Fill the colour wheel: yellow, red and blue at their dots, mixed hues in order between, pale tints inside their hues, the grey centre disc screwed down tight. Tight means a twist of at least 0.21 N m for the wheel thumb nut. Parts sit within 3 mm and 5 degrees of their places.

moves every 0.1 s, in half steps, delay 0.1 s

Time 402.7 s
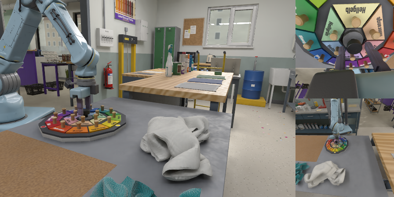C514 R446556425500600501486501401044e392449451

R494500498500462500500
R494498498500462500500
R494498498500462500500
R492500498500462500500
R490500497500460500500
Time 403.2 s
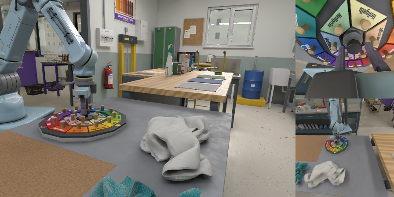C514 R444556425500600501522501403044e390448448

R492498498500460500500
R494498498500462500500
R494500498500464500500
R493500496500462500500
R493500496500462500500
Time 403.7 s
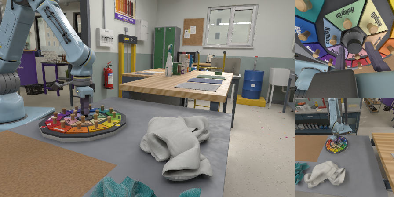C514 R442556424500600500557501418044e388447445

R493500496500462500500
R495502496500462500500
R495502494500462500500
R495502494500462500500
R495502494501462498500
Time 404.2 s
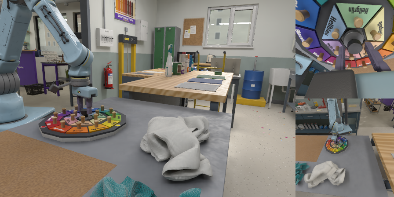C514 R440556423499600500580500441044e386447442

R495502494501462498500
R498500493500462500500
R498500493500464500500
R499500491500462500500
R498500493500462500500e500500494
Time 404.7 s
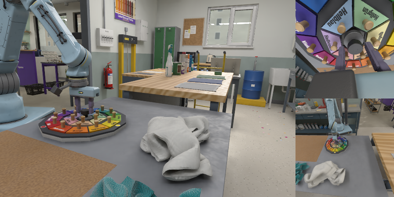C514 R439556421500600500597500477044e384447438

R500500492500462500500e500502494
R500500494500462500500
R499500491500462500500
R500498494500462500500
R500500494500462500500
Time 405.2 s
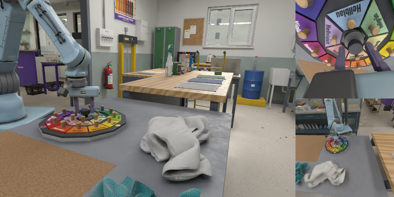C514 R439556419500600500599500513044e384448435

R500500492500462500500
R502500492500460500500
R504500493500462500500
R504500495500462500500
R504498495500462500500
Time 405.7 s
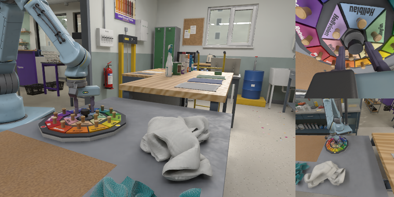C514 R440556417500600500589500545044e383448432

R504498495500472500500
hold
hold
R500500500500500500494
R501502502
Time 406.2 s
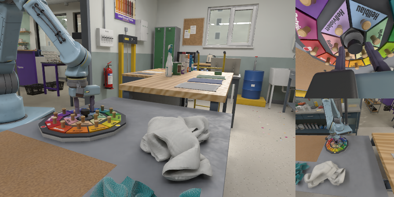C514 R441556416500600500580500559043e383449430

R505504506500500500491
R506504506
R505504504
hold
hold
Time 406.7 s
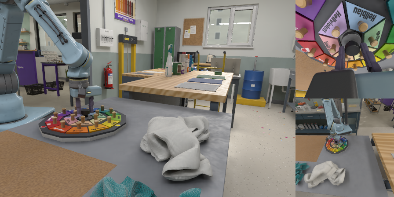C514 R442557418500600500580500559034e384449430

R500500500500500500491
hold
hold
hold
R499500498500500500493
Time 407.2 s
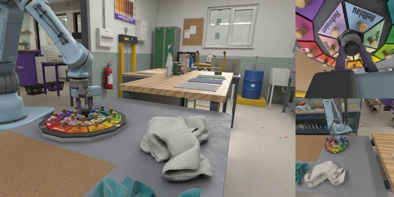C514 R442557418500600500580500559030e384449430

R499500498500500500504
hold
hold
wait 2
R498500499500506500500
R498502499500516500500
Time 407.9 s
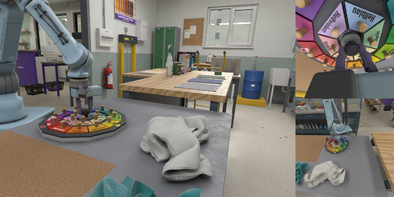C514 R442557418500600500580500559030e384449430

R498504501500526500500
R497504503500534500500
R498504501500532500500
R498504501500524500500
R498504499500516500500
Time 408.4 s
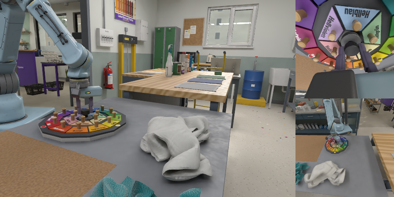C514 R442557418500600500592500540030e384449432

R498502499499514502500
R498502499499514502500
R498504499500514500500
R498504501500520500500
R498502501502530501500
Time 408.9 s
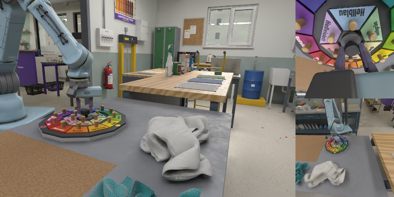C514 R441557419500600500597500525030e385449434

R498502501501530502500
R498504501499522502500
R498504501500518500500
R498502501500514500500
R498502501499514502500
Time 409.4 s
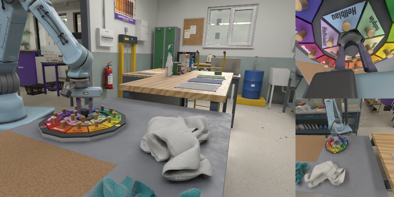C514 R441557420500600500600500504029e385448435

R498502501499514502500
R498504501499520502500
R498504501499530502500
R499504504499536502500
R499502504499540502500
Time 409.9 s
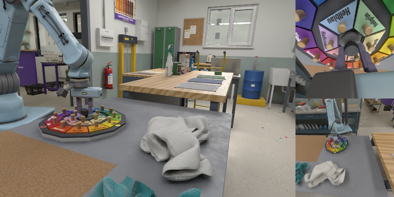C514 R442557421500600500599500483029e386448437

R499502504499534502500
R498504501500524500500
R498504501500516500500
R498502501499514502500
R498502501499514502500
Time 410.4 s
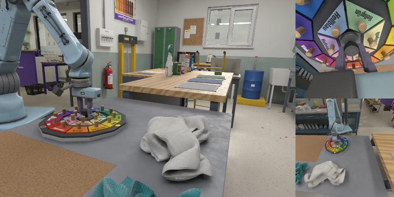C514 R442557421500600500592500461029e387448440

R498504501502514501500
R498504501502520501500
R499504502499530502500
R499502502499532502500
R499502502499524502500
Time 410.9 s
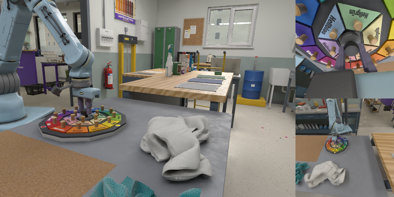C514 R442557422500600500582500443029e388448441

R498504501500516500500
R498504501502514501500
R498502501501514502500
R498504501499514502500
R498504501499514502500
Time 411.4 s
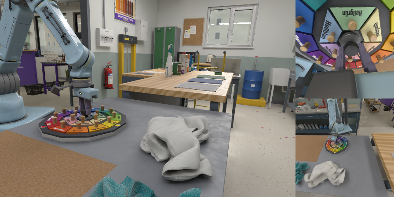C514 R443557422500600500573500432029e388448442

R498504501499514502500
R498502499502514501500
R498502499502514501500
R499504502499514502500
R499504502499514502500
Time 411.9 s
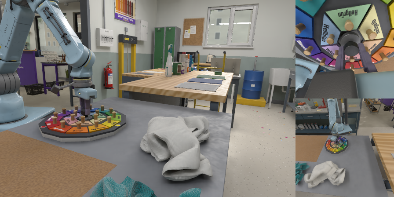C514 R443557423500600500564500423029e389448443

R499504502499514502500
R498502501500514500500
R498502499502514501500
R498504499502514501500
R499504502499514502500
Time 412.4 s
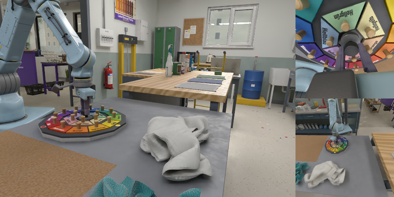C514 R443557423500600500554500416029e389448444

R499504502499514502500
R500502500502520501500
R502502501502530501500
R502504501499538502500
R504504501499540502500
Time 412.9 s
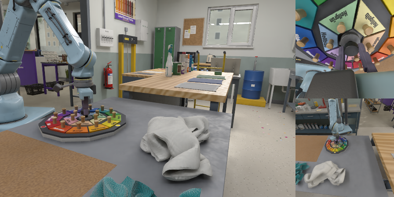C514 R444557423500600500536500407029e391449446

R502504501500540500500
R502504501500540500500
R502502501502540501500
R502504501502540501500
R502504501499534502500
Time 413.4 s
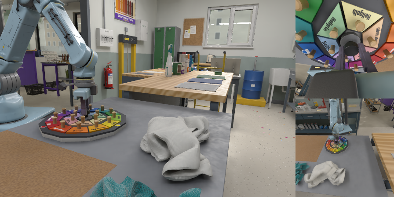C514 R445557424501600500499500400029e392449449

R502504501501524502500
R500502500502516501500
R500504500500514500500
R500504500500514500500
R500502500500514500500
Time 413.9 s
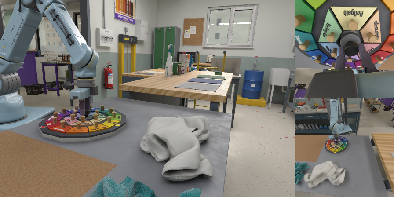C514 R446557423500600500480500402029e393450451

R500502500500518500500
R502504499500530500500
R502504499500538500500
R502502499500538500500
R502502499500538500500
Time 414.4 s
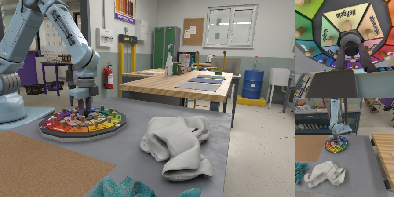C514 R447557423500600500456500410029e395451453

R503504497500540500500
R503504497500534500500
R501504498500524500500
R501502498500516500500
R501502498500514500500
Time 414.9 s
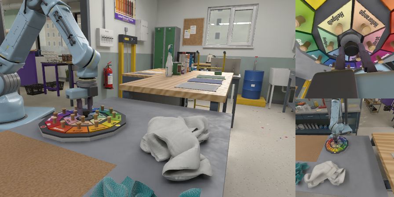C514 R448557422500600500433500425029e396451455

R501502498500514500500
R500504500500512500500
R501504498500518500500
R501502496500530500500
R501504496500532500500
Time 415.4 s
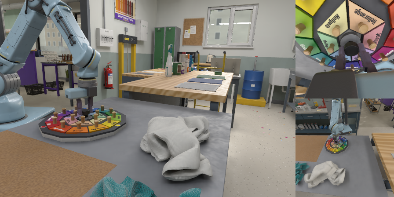C514 R448557422500600500422500438029e397452456

R501504498500522500500
R501502498500514500500
R501502498500514500500
R501504498500514500500
R501504498500512500500
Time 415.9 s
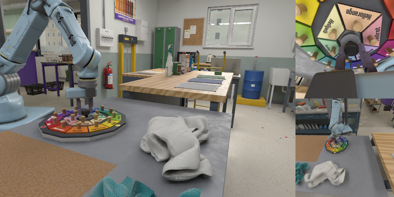C514 R449557421500600500411500454029e398453458

R501502498500518500500
R501502496500530500500
R502502494500538500500
R500504494500538500500
R500502494500538500500
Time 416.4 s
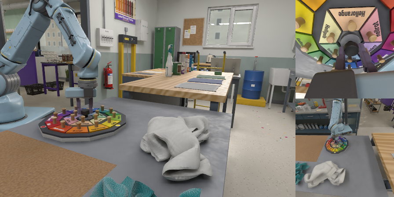C514 R449557420500600500402500478029e400454460

R500502494500538500500
R500504494500540500500
R500502494500540500500
R499502496500538500500
R497502495500538500500
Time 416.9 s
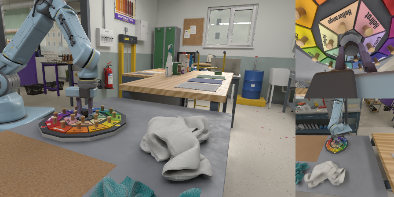C514 R449557419500600500401500511029e402455462

R498502493500540500500
R498504493500540500500
R497502495500538500500
R497502495500538500500
R497502495500540500500
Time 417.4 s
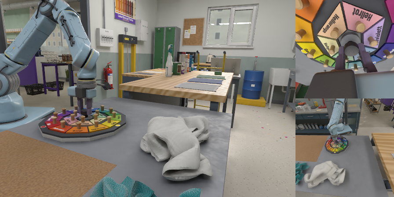C514 R448557418500600500411500546029e404457465

R495502494500540500500
R495504494500540500500
R495502494500538500500
R495502494500538500500
R495502496500540500500
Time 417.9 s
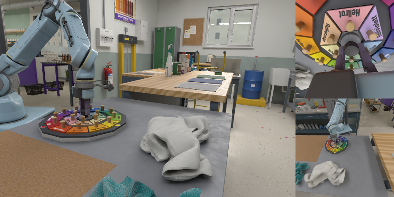C514 R448557417500600500434500575029e406459469

R495504496500534500500
R502500501500488500500
hold
hold
hold
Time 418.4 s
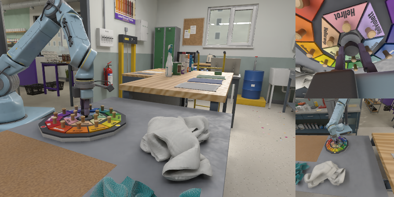C514 R447557417500600500441500581029e406459470

hold
R500500500500498500490
R500502500
R500504500
R500504500500500500500
hold
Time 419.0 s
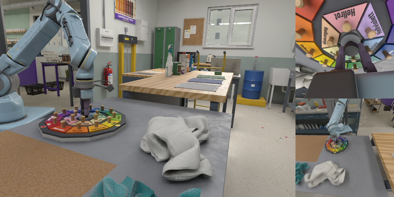C514 R447557417500600500441500581028e407459470

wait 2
R500504500500504500500
R501504498500506500500
R501504498500508500500
R501504498500508500500
R500504500500506500500
R500504500500506500500
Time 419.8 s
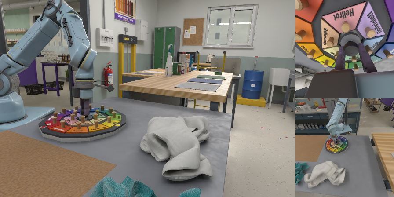C514 R447557417500600500444500583028e407460470

hold
R501504498500504500500
R501504498500504500500
R501504498500504500500
hold
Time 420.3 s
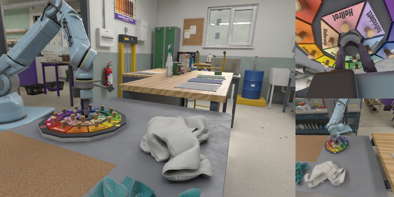C514 R447557417500600500446500584028e407460470

hold
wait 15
R500504500500502500500
R500504500500504500500
R501504498500506500500
R501504498500506500500
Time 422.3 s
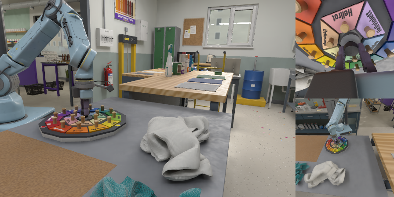C514 R447557416500600500447500585028e407460470

R501504498500506500500
R501504498500506500500
hold
R500504500500504500500
R501504498500506500500
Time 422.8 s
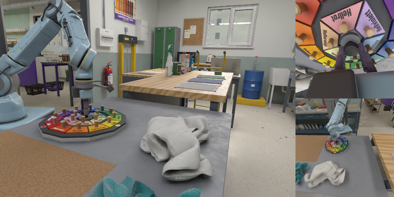C514 R447557416500600500450500586028e407460471

hold
hold
hold
R500504500500504500500
hold
R501504498500504500500
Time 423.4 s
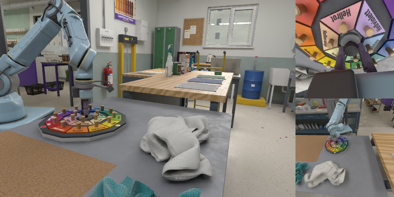C514 R447557416500600500451500587028e407460471

R501504498500504500500
R501504498500506500500
hold
R501506498500506500500
hold
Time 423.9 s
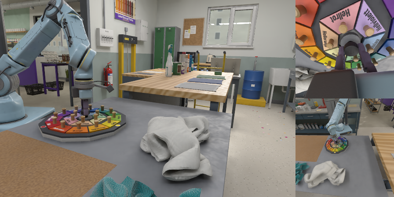C514 R447557416500600500453500588028e407460471

hold
R500500500500500500500
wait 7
R500500500500500500515
R500500500500500500513
hold
hold
hold
hold
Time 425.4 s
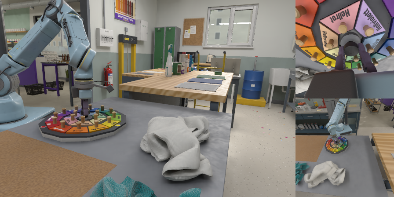C514 R447557416500600500454500589028e407460471

hold
hold
R500500500
R503498497500502500500
R504494493498504501500
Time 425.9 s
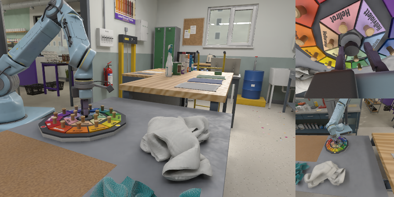C514 R447557416500600500454500589041e407460471

R502486492
R501476498
R500464500
R498456501500500500505
R489452503
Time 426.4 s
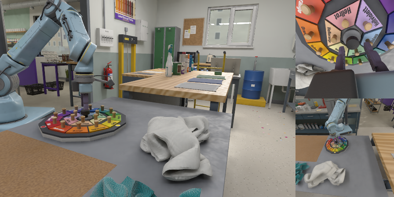C514 R447551415500600499455501589041e405459472

R480448504500500500508
R468444509
R459444510500500500505
R459452512
R460460513500500500505
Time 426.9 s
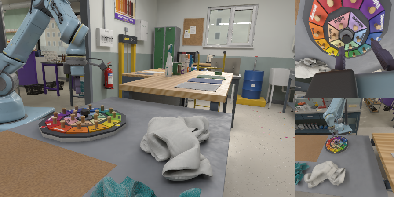C514 R439536417500600499455501589057e393450473

R463466512
R465468510500500500505
R470472510
R474474509499500502505
R479480506
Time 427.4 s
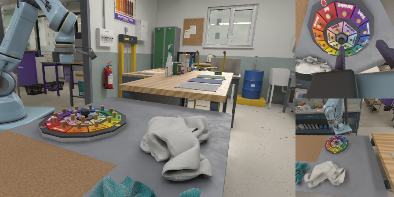C514 R429526421500600499455501589072e376442473

R484486504
R491492501
hold
R500500500
hold
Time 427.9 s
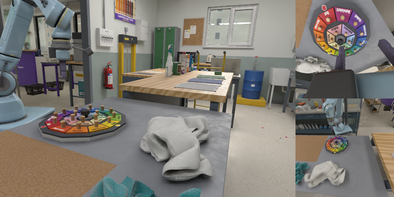C514 R427524421500600499455501589072e373440473

hold
hold
hold
hold
hold
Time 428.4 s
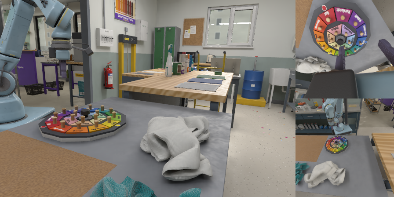C514 R427524421500600499455501589072e373440473

done
